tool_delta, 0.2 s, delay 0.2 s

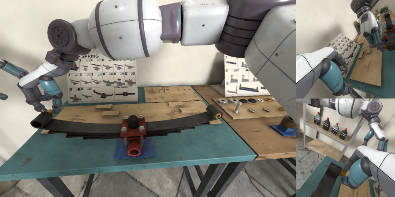R -342 236 320, -5 99 -9, -100 -5 -6, 5, tips 21 39 153, 24 75 154, 9 54 86. L -529 204 404, 19 97 18, -69 26 -68, 57, tips 21 -19 153, 30 -97 155, 6 -96 155. Base. Head -4 31. Camera 389, 0 52 86, 100 0 0

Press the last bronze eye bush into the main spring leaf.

R492500500500500500499t500501500i500499500m500500500 L500500500500500500499t500500500i500500500m500500500 B500500500
